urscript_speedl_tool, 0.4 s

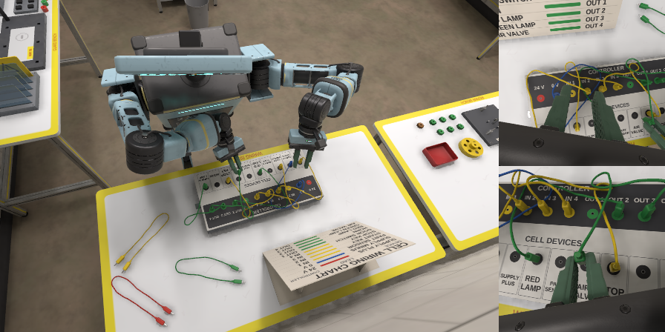R 16 933 472, 37 79 -50, -81 1 -59, 12. L 227 774 420, -2 90 -43, -100 0 4, 28. Base. Camera 1056, 6 88 46, 100 -7 0

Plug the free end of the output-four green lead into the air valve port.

speedl(in_tool([-0.030, -0.001, 0.042, 0.00, 0.00, 0.00]), a=5) # right
rq_move(255) # right
speedl(in_tool([0.000, 0.000, 0.000, 0.00, 0.00, 0.00]), a=5) # left
rq_move(191) # left
set_base([0.000, 0.000, 0.000])
